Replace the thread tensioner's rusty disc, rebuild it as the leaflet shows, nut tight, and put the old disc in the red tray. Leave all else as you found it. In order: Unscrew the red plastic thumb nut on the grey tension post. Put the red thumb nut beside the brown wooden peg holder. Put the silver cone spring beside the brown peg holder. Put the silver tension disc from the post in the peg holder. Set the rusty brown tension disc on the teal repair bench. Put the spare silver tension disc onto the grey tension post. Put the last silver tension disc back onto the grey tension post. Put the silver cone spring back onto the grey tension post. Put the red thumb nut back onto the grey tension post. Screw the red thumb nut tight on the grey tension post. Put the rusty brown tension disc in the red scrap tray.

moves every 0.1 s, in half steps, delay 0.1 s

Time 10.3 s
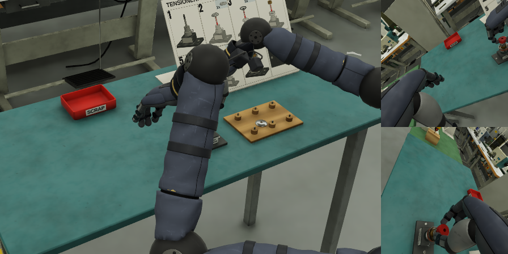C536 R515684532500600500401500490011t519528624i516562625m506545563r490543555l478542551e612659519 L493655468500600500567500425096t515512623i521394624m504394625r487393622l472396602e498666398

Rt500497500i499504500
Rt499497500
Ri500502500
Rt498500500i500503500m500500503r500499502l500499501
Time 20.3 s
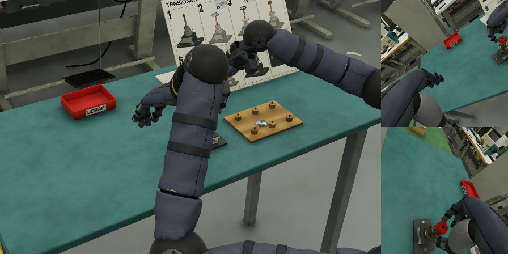C536 R516684534500600500401500511017t515525624i515569626m506543574r490540566l478539559e614660521 L493655468500600500567500425096t515512623i521394624m504394625r487393622l472396602e498666398

R500500500500546500500
R498498501500546500500
R497500500500546500500
R499500498500546500500
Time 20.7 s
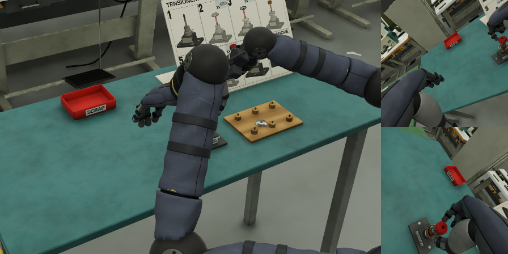C536 R516684534500600500411500545017t515525624i515569626m506543574r490540566l478539559e615660521 L493655468500600500567500425096t515512623i521394624m504394625r487393622l472396602e498666398

R500500500500546500500
R499498498500546500500
R499498498502546499500
R499500498502546499500
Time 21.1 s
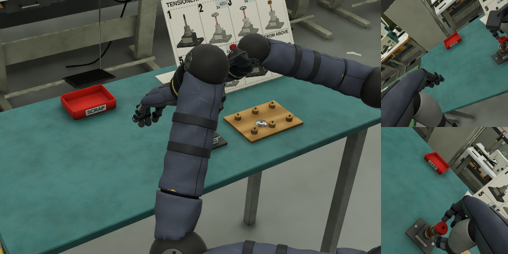C536 R516684534499600500432500573017t515525624i515569626m506543574r490540566l478539559e611658519 L493655468500600500567500425096t515512623i521394624m504394625r487393622l472396602e498666398

R500500500500534500500
R502500499500516500500
hold
hold
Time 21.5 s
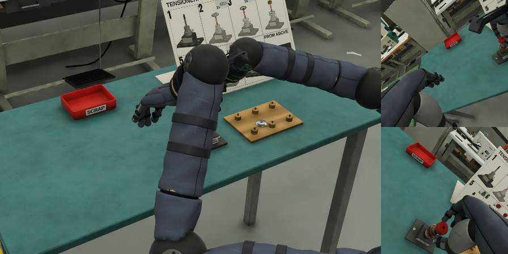C536 R516684533500600500448500586017t515525624i515569626m506543574r490540566l478539559e607657515 L493655468500600500567500425096t515512623i521394624m504394625r487393622l472396602e498666398

hold
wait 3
R500498500t500505500i500494500
hold
Rt500505500i500494500
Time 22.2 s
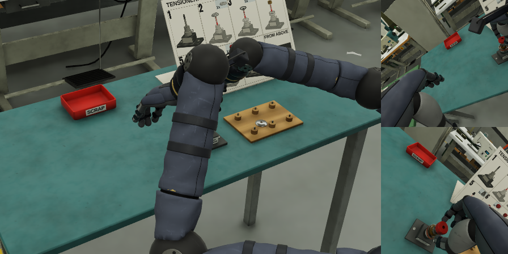C536 R516684533500600500448500585015t515526624i515568626m506543574r490540566l478539559e607657515 L493655468500600500567500425096t515512623i521394624m504394625r487393622l472396602e498666398

Rt500500499i500497499
Rt501505499i501492498m500500499
Rt501510497i502488496m500500497r500500497l501501498
Rt501513497i502485496
Rm500500497r500500497l501501497
Rm500500497r500500497
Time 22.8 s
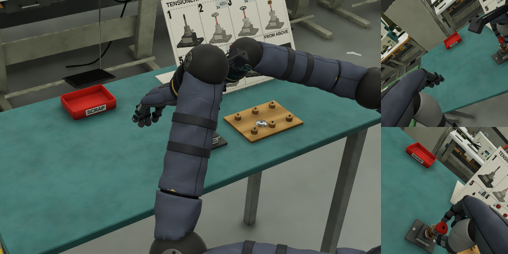C536 R515684533500600500448500585010t515529624i515565626m506543572r490540564l479539558e607657515 L493655468500600500567500425096t515512623i521394624m504394625r487393622l472396602e498666398

Rm500500497r500500497l500500498
Rm500500497r500500497l500500498
hold
R500500500m500500497r500501497l500501498
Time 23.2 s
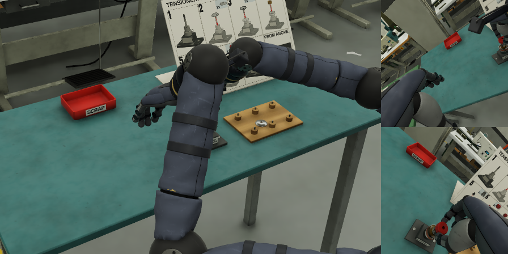C536 R515684533500600500448500585010t515530624i515565626m506544568r491540560l479540554e607657515 L493655468500600500567500425096t515512623i521394624m504394625r487393622l472396602e498666398

hold
Rm500500497l500501498
Rm500500497r499501498l500501498
hold
Rm500501499r499501499
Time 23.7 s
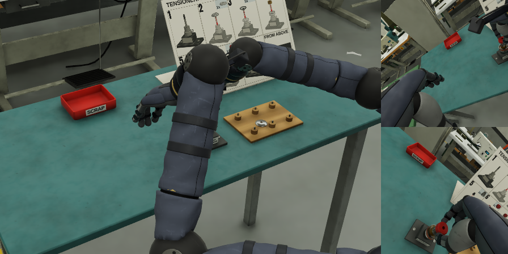C536 R515684533500600500448500585010t515529624i515565626m507544564r490541557l479541552e607657515 L493655468500600500567500425096t515512623i521394624m504394625r487393622l472396602e498666398

hold
Rr500502499
R502500499500486500500
R502500499500460500500
R502500499500440500500t501510497i502488496m500501499
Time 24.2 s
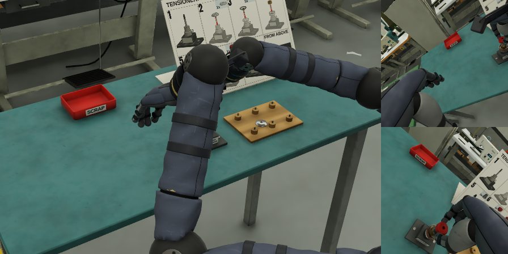C536 R515684533500600500441500581010t515530624i515565626m507544563r490543556l478542551e608657516 L493655468500600500567500425096t515512623i521394624m504394625r487393622l472396602e498666398

R501500502500434500500t501508498i502489497
R501500502500434500500t501510497i502488496
R500500500500436500500t500511497i502487496
R500500500498436501500t500512497i502486496
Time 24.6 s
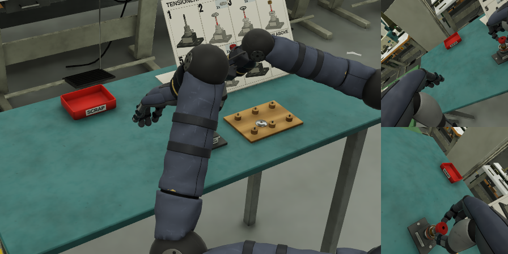C536 R515684533500600500410500543011t516529624i515565625m507545562r490543556l478542551e614660520 L493655468500600500567500425096t515512623i521394624m504394625r487393622l472396602e498666398

R500498500498434501500t499508498i501490498
R500498500500434500500t499507498i501492498m500500501
R500500500500450500500t500509498i502490498
R500500500501476502500t500511497i502489497
